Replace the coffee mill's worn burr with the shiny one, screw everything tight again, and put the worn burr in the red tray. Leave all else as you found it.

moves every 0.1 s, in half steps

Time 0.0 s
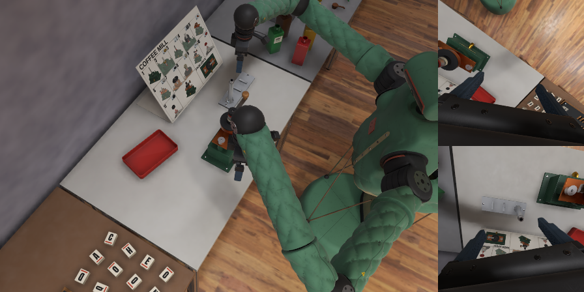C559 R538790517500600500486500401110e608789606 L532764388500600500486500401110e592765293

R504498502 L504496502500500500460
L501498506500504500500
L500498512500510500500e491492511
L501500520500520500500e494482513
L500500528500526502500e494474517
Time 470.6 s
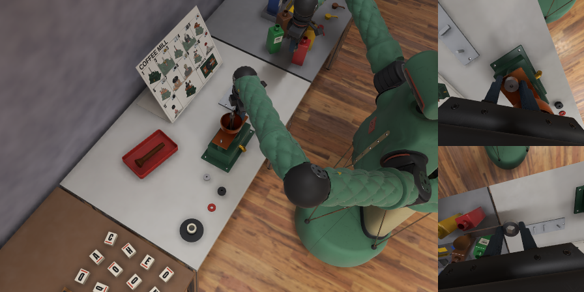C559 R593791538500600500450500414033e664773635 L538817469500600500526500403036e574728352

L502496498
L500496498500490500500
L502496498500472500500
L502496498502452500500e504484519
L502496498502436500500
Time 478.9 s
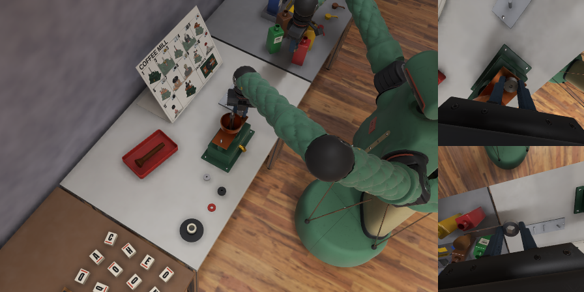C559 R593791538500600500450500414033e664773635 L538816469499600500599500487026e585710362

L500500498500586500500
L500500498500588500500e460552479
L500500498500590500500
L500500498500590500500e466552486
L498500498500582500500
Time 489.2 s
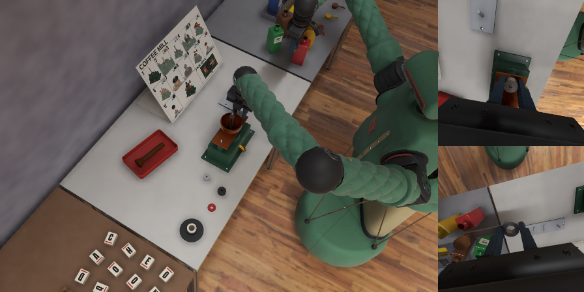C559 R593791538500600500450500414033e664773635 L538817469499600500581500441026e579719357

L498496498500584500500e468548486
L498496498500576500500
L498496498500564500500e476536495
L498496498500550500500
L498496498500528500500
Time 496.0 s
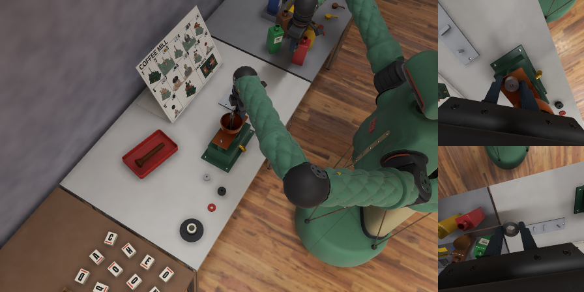C559 R593791538500600500450500414033e664773635 L538817469499600500525500403036e574728352

L502498498500496500500
L502498498500482500500e498496514
L502496498502462500500
L502496498502444500500e508480519
L502498496500430500500
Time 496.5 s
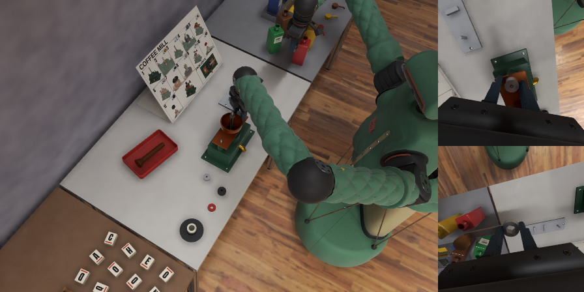C559 R593791538500600500450500414033e664773635 L538817469500600500555500417036e576725354

L502496496500420500500e514470530
L502498498500414500500
L502496498500410500500e520464535
L500496498502410500500
L500496498502416500500e519466537
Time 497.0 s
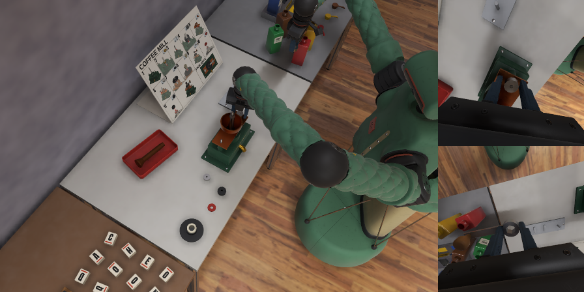C559 R593791538500600500450500414033e664774635 L538817469500600500598500482036e582714360

L502496496500424500500
L502496496500436502500
L502498498500452502500e510482532
L500496498500474500500
L500498498500492500500
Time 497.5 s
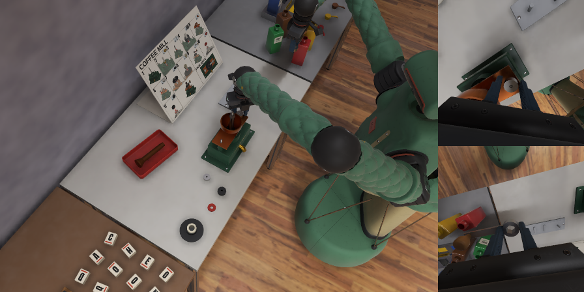C559 R593791538500600500450500414033e664773635 L538817469500600500597501525036e588706366

hold
hold
L502496498500500500464
hold
hold
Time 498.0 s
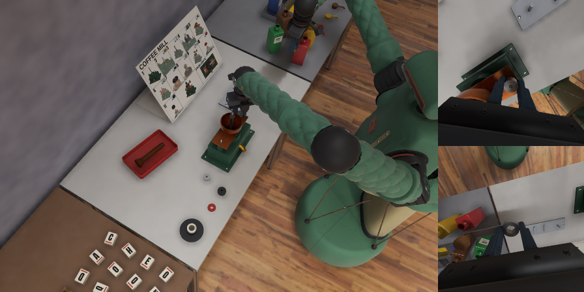C559 R593791538500600500450500414033e664773635 L538817469500600500597500526026e588706366

hold
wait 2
L501498496500504500500
L501498496500518500500
L501498496500538500500e477524493
L501498496500556500500
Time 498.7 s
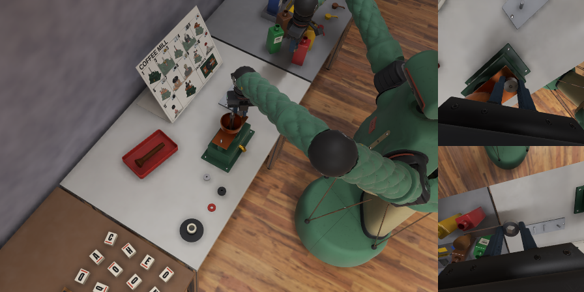C559 R593791538500600500450500414033e664773635 L538817469500600500600500507026e587708364

L501498496500570500500
L501496496500582500500e461550477
L500496498500586500500
L500496498500588500500e462552483
L500496498500590500500e466550484
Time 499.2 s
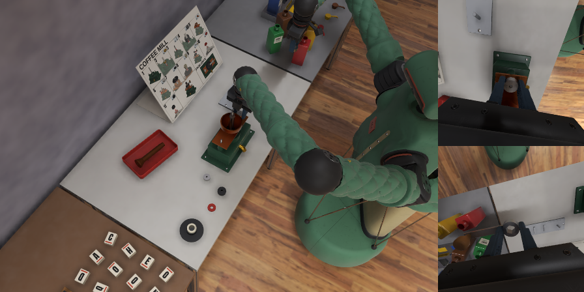C559 R593791538500600500450500414033e664773635 L538817469499600500576500435026e579718357

L498496498500586500500
L498496498500578500500e469546490
L498496498500566500500
L498496498500550500500
L498496498500530500500
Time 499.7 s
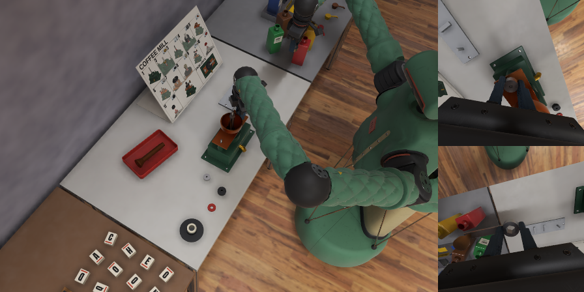C559 R593791538500600500450500414033e664773635 L539817469500600500527500404026e574728352

hold
hold
L498496500500500500514
L498496500500500500510e495502511
hold
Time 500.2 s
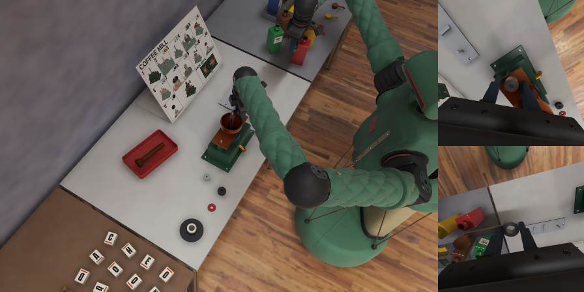C559 R593791538500600500450500414033e664773635 L538817469500600500526500403040e574728352

hold
hold
hold
hold
hold
L502498498500496500500
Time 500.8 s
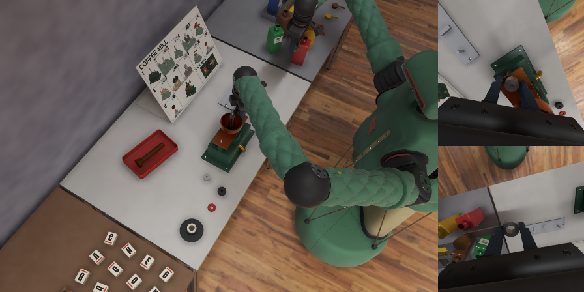C559 R593791538500600500450500414033e664773635 L538817469500600500526500403036e574728352

L502498498500482500500
L502498498500464500500
L502496498500444500500e507480521
L502496498502428500500
L502496496502418500500e517468528
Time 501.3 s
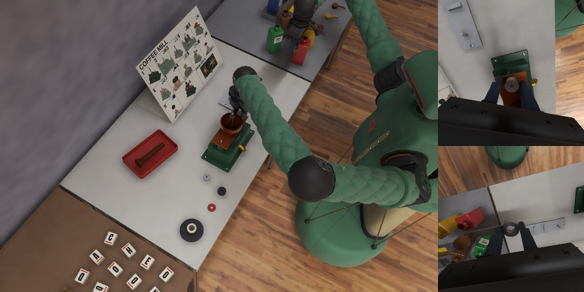C559 R593791538500600500450500414033e664773635 L538817470500600500561500420036e577723354

L502498496500412500500
L502496498500412500500e518464537
L500498498500412500500
L500498498500416500500e519466539
L502496496500424500500
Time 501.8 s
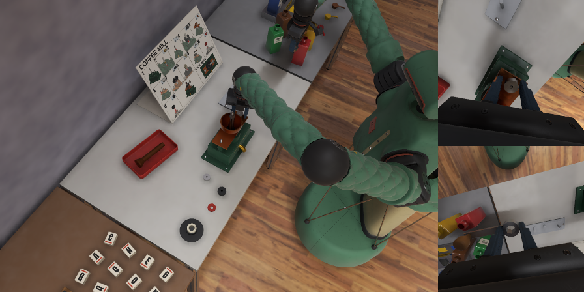C559 R593791538500600500450500414033e664773635 L538817469500600500599500489036e584712362

L502496496500436502500
L502496498500452502500e512480532
L502496498500474500500
hold
hold
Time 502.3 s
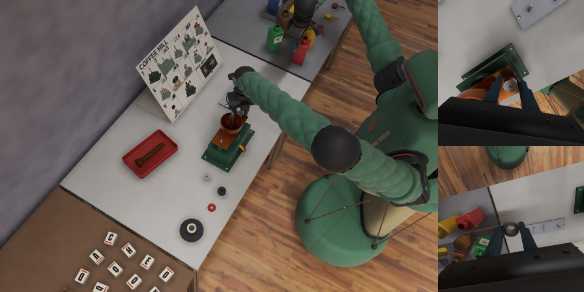C559 R593791538500600500450500414033e664773635 L538817469500600500597500526036e588706366

hold
L502498498500500500464
hold
hold
L501496496
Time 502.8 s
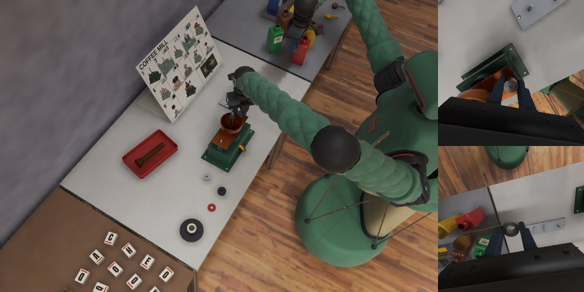C559 R593791538500600500450500414033e664773635 L538817469500600499597500526026e588706366

hold
hold
L501496496502502500500
L502496498502518500500
L502496498500538500500
L501496496500558500500e469534488
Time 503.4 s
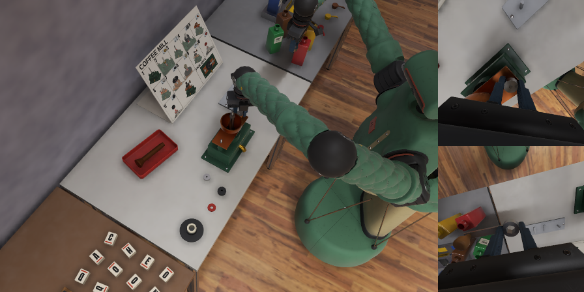C559 R593791538500600500450500414033e664773635 L538817469500600500600500507026e586708364

L501496496500570500500
L501496496500580500500
L501496496500586500500e462552479
L500496498500590500500
L498496498500590500500e464550483
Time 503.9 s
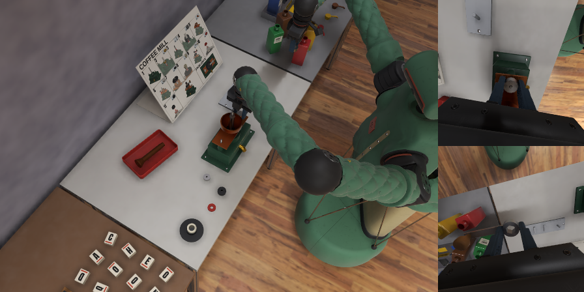C559 R593791538500600500450500414033e664773635 L538817469500600500576500435026e579719357

L498496498500584500500
L498496498500578500500e471544490
L498496498500564500500
L498496498500550500500
L498496498500528500500
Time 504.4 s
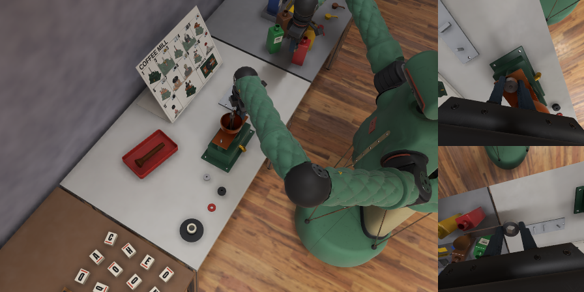C559 R593791538500600500450500414033e664773635 L539817469500600500530500405026e574728352

hold
hold
L498496498500500500515
L498496498500500500510
hold
hold
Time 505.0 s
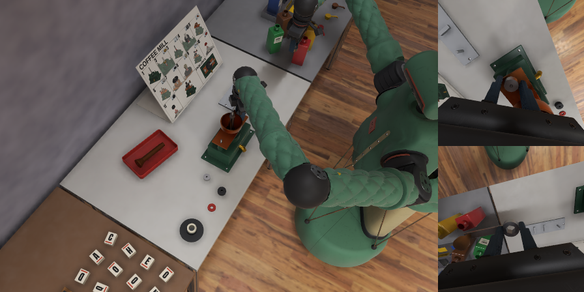C559 R593791538500600500450500414033e664773635 L538817469500600500525500403036e574729352

L502496498
hold
hold
hold
L502498498500496500500
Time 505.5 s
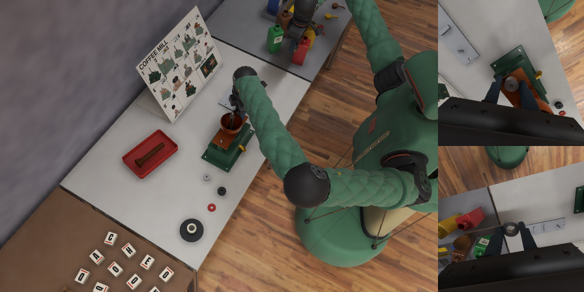C559 R593791538500600500450500414033e664773635 L538817469500600500526500403036e574728352

L500500498500482500500e498496514
L500498498502464500500
L502496498502444500500e507480521
L504498497500430500500
L502496498500418500500
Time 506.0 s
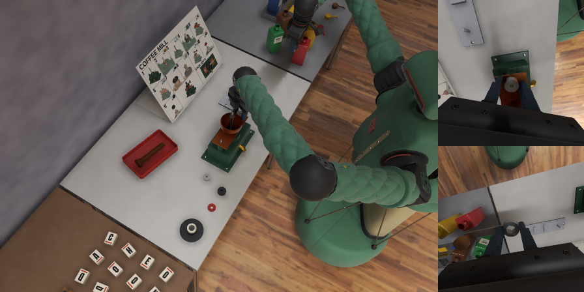C559 R593791538500600500450500414033e664773635 L538817469500600500567500425036e577723355

L502498498500414500500e516466532
L500496498500412500500
L502496496500410500500e521462537
L502496496500414502500
L502496498500424502500
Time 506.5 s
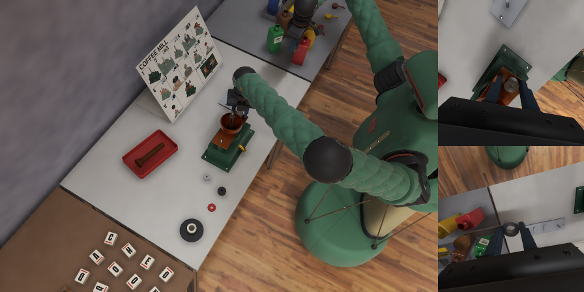C559 R593791538500600500450500414033e664773635 L538817469499600500600501497036e584711362

L502496498502438500500e512476534
L500498498502452500500
L501496496500472500500
L502498498
hold
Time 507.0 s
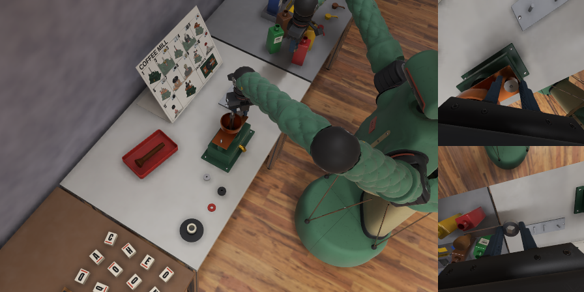C559 R593791538500600500450500414033e664773635 L538817469500600500597500526036e588706366

hold
L502498496500502500464
hold
hold
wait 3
L500496498500502502500
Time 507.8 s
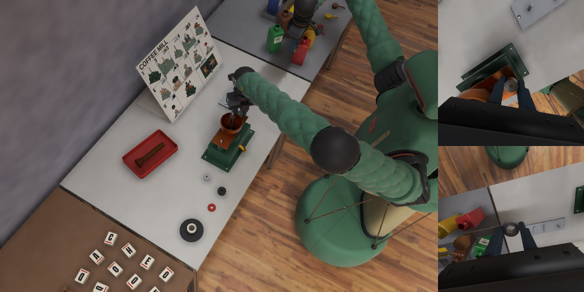C559 R593791538500600500450500414033e664773635 L538817469500600500597500525026e588706366

L500496498500518502500
L500496498500538500500e478524495
L500496498500556500500
L500496498500570500500
L500496498500582500500e462550479
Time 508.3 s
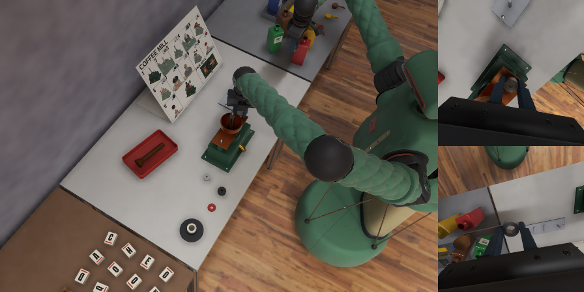C559 R593791538500600500450500414033e664773635 L538817469500600500600500494026e584712361

L500496498502588500500
L500496500502588500500e462552481
L500496498500588500500
L500496500500584500500e467548488
L500496500500578500500
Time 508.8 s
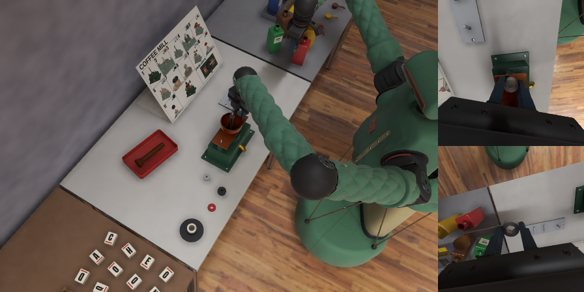C559 R593791538500600500450500414033e664773635 L538817469500600500560500420026e577723354

L500496500500566500500e474538495
L500496500500550500500
L500496500500528500500
hold
L500496500500502500500
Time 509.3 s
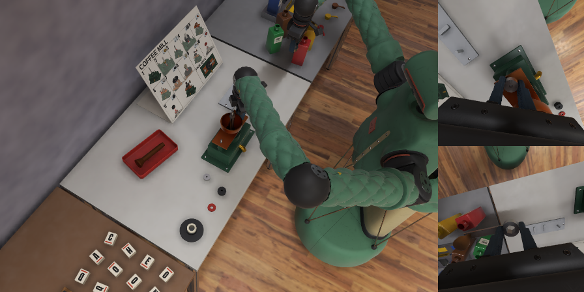C559 R593791538500600500450500414033e664773635 L538817469500600500526500403026e574728352

hold
L500496500500500500514
L500496500500500500510
hold
hold
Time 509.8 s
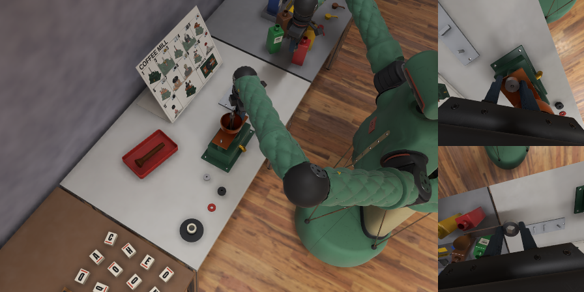C559 R593792538500600500450500414033e664773635 L538817470500600500526500403036e574728352

hold
hold
hold
hold
L500498498500498500500
L501498496500482500500
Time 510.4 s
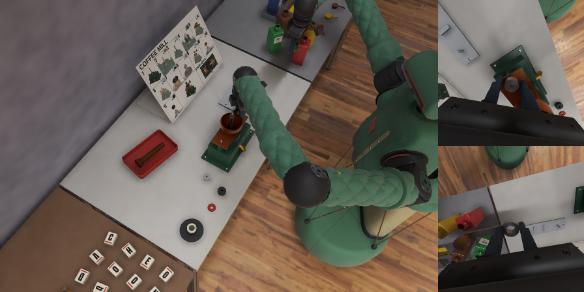C559 R593791538500600500450500414033e664773635 L538817470500600500526500403036e574728352

L502498496502462500500e502488516
L502496498502444500500
L502496498500430500500e511474528
L502496498500420500500
L502496498500412500500e518466533
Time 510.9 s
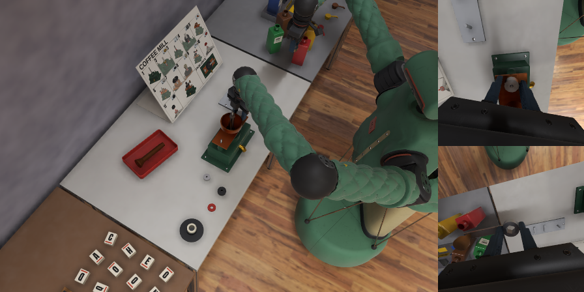C559 R593791538500600500450500414033e664773635 L538817469500600500572500431036e578721356

L502498498500410500500
L502498498500412500500e519464537
L502496498502416502500
L502494496500424502500
L502496496500436500500e514476536
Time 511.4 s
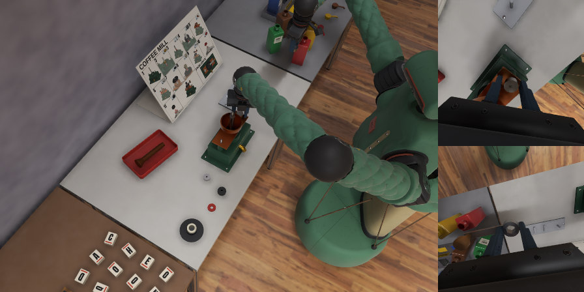C559 R593791538500600500450500414033e664773635 L538817469499600500600501502036e585710363

L500498498500450500500
L500498498500474500500
L502498498500492500500e496502516
hold
hold
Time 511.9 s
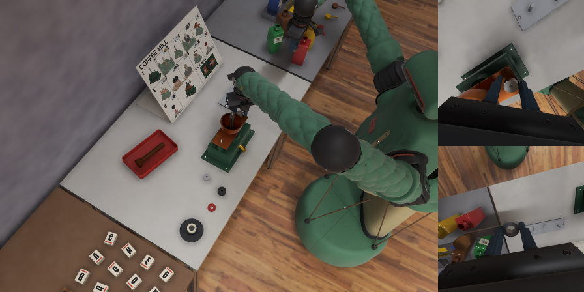C559 R593791538500600500450500414033e664773635 L538817469500600500597500526036e589706367

L502496496500500500464
hold
hold
L500498498
hold
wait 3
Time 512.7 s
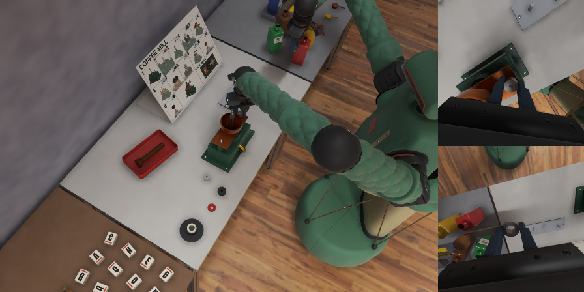C559 R593791538500600500450500414033e664773635 L538817469500600499597500526026e588706367

L502498498502504500500
L502498498502520500500
L502498498500538500500
L502498498500556500500e467536488
L502498498500570500500
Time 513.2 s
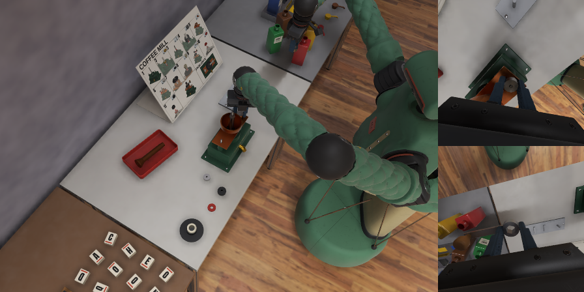C559 R593791538500600500450500414033e664773635 L538817469500600500600500494026e586709363

L500498498502582500500e460548479
L500498498502588500500
L500498498500590500500
L500498498500590500500e464554483
L500498498500584500500
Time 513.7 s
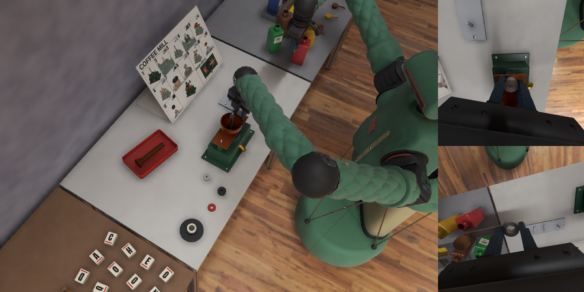C559 R593791538500600500450500414033e664773635 L538817469499600500565500424026e578721356

L500498498500578500500e471546490
L500498498500566500500
L498498498500548500500
L498498498500528500500
hold
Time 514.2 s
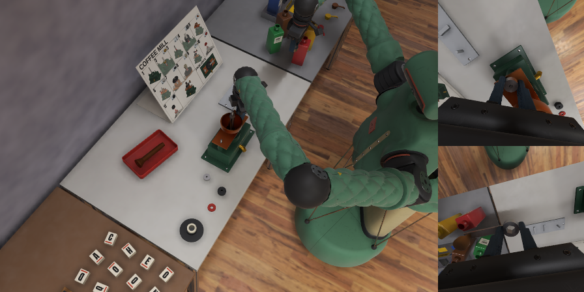C559 R593791538500600500450500414033e664774635 L538817469499600500526500403026e574728352

hold
L498498498500500500514
L498498498500500500510
hold
L500498498
hold
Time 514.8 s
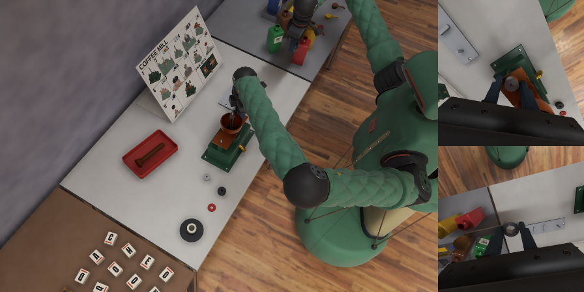C559 R593792538500600500450500414033e664774635 L538817469499600500525500403036e574729352

hold
hold
hold
L502498498500496500500
L502498498500480500500e498494516
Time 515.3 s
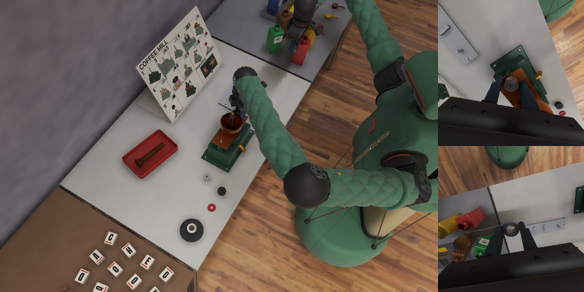C559 R593791538500600500450500414033e664774635 L538817469499600500526500403036e574728352

L502496498500462500500
L502496498502444500500e505480521
L502498498502430500500
L500496498500420500500e514470530
L500498498500416500500
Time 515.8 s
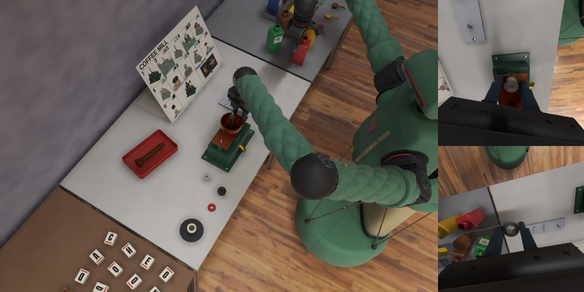C559 R593791538500600500450500414033e664773635 L538817469500600500567501426036e578720356

L502496498500412500500e520464535
L502496496500410500500
L502496498500416500500e519466539
L502496498502422500500
L502496498500438502500
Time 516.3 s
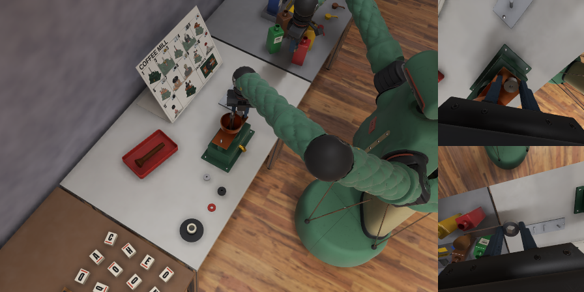C559 R593791538500600500450500414033e664773635 L538817469500600500600500496036e585710363

L501498496500452502500e512480534
L500496498500474500500
L502496498
L502498496500498500500
hold
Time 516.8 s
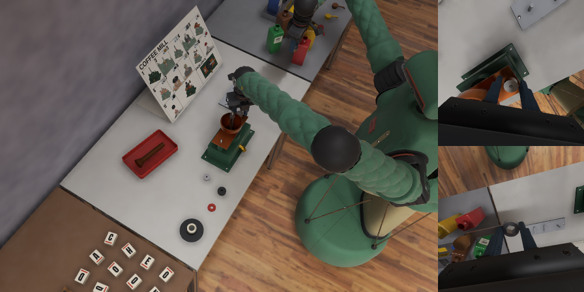C559 R593791538500600500450500414033e664773635 L538817469500600500597500526036e588706366

hold
L502496498500502500464
hold
hold
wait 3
L500498498502502500500
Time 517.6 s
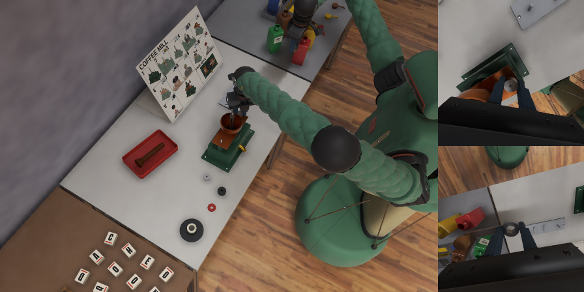C559 R593791538500600500450500414033e664773635 L538817469500600499597500525026e588706366

L500498498502518500500
L502498498500538500500
L502498498500556500500e470534486
L500498498502570500500
L500498498502580500500e462548479
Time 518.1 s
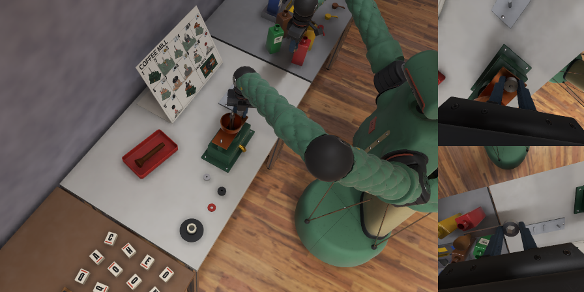C559 R593791538500600500450500414033e664773635 L538817469500600500600500494026e584712361

L500498498500588500500
L500498498500590500500
L500498498500590500500e462554481
L500498498500584500500
L500498498500578500500e471544490
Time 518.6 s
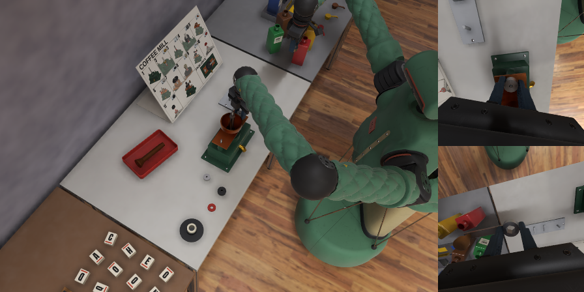C559 R593791538500600500450500414033e664773635 L538817469499600500559500419026e577723354

L498498498500564500500
L498498500500550500500
L498498500500528500500
hold
hold
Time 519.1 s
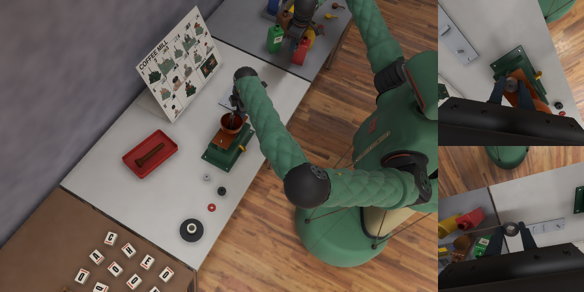C559 R593791538500600500450500414033e664773635 L539817469499600500526500403026e574728352

L498498500500500500515
L498498500500500500510
hold
hold
hold
